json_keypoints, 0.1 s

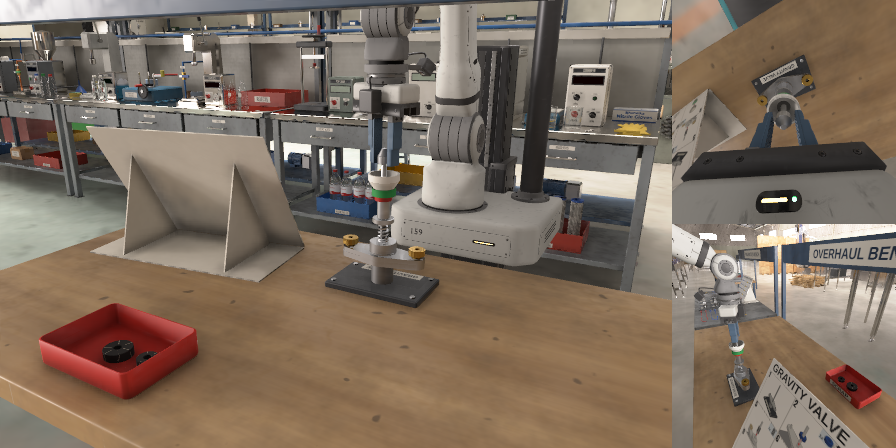R 457 15 238, 0 0 -100, 32 95 0, 30. Base. Camera 1275 421 420, -81 -50 -31, -52 85 -1
{"arm": {"points": [457.0, 15.2, 358.3, 449.2, -8.7, 238.4, 465.4, 38.7, 238.3]}, "base": [0.0, 0.0, 0.000]}

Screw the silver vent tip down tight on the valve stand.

{"arm": {"points": [457.0, 15.2, 358.3, 454.0, 5.5, 238.4, 460.6, 24.4, 238.3]}, "base": [0.2, 0.0, 0.000]}
